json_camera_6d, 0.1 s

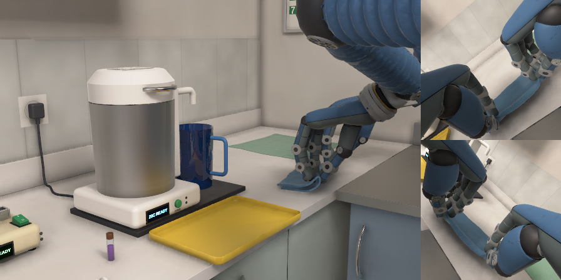R 361 49 1313, -20 93 31, -95 -26 15, 0, tips 29 81 190, 38 101 202, 7 95 200, -22 94 194. L 272 79 1165, -21 93 31, 74 36 -57, 0, tips 26 -63 198, 37 -88 201, 7 -85 200, -22 -81 194. Camera 371, -1 -98 -21
{"right": {"position": [0.361, 0.049, 1.313], "rotation": [-0.221, 0.260, -0.940, -0.954, -0.258, 0.152], "gripper": 0.000, "thumb": [0.029, 0.081, 0.190], "index": [0.038, 0.101, 0.202], "middle": [0.007, 0.095, 0.200], "ring": [-0.022, 0.094, 0.194]}, "left": {"position": [0.272, 0.079, 1.165], "rotation": [0.643, -0.109, 0.758, 0.737, 0.356, -0.574], "gripper": 0.000, "thumb": [0.026, -0.063, 0.198], "index": [0.037, -0.088, 0.201], "middle": [0.007, -0.085, 0.200], "ring": [-0.022, -0.081, 0.194]}}

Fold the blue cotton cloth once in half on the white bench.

{"right": {"position": [0.361, 0.049, 1.313], "rotation": [-0.221, 0.260, -0.940, -0.954, -0.258, 0.153], "gripper": 0.047, "thumb": [0.026, 0.033, 0.198], "index": [0.036, 0.110, 0.199], "middle": [0.007, 0.110, 0.199], "ring": [-0.022, 0.106, 0.193]}, "left": {"position": [0.272, 0.078, 1.165], "rotation": [0.643, -0.108, 0.758, 0.737, 0.357, -0.574], "gripper": 0.000, "thumb": [0.027, -0.060, 0.196], "index": [0.037, -0.097, 0.200], "middle": [0.007, -0.096, 0.199], "ring": [-0.022, -0.096, 0.195]}}
